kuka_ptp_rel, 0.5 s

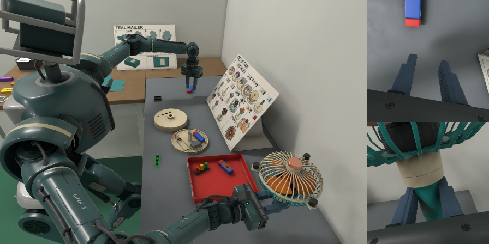R joints 91 56 -121 100 -38 -47 -46, 642 -280 127, 99 13 1, 13 -99 -1, 29. L joints 104 65 -112 70 99 -84 59, 492 504 69, -1 0 -100, 82 -57 0, 32. Torso joints 306. Base. Camera 332 -642 673, 8 80 -59, 100 -10 1

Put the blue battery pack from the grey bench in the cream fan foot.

R: PTP_REL {A1 0.50, A2 0.21, A3 0.01, A4 0.35, A5 0.49, A6 0.22, A7 -0.43}
R: GRIP(0.0)
L: PTP_REL {A1 1.52, A2 -0.51, A3 -4.18, A4 -11.22, A5 3.19, A6 -0.02, A7 -1.36}
SET_torso({t1 -3.4})
